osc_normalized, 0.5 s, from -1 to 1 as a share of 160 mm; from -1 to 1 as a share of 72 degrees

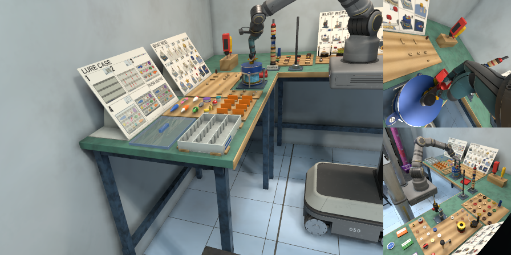R 534 25 955, 0 0 -100, 35 -94 0, 15, tips 13 20 105, 13 58 106, 5 36 62. Base. Camera 232 1420 1223, 41 -81 -42, -91 -40 -11

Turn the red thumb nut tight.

[-0.007, 0.004, -0.007, 0.003, 0.001, 0.651, 0.63, 0.000, 0.000, 0.000, 0.000, 0.000, 0.000, 0.000, 0.000, 0.000, 0.000, 0.000, 0.000]
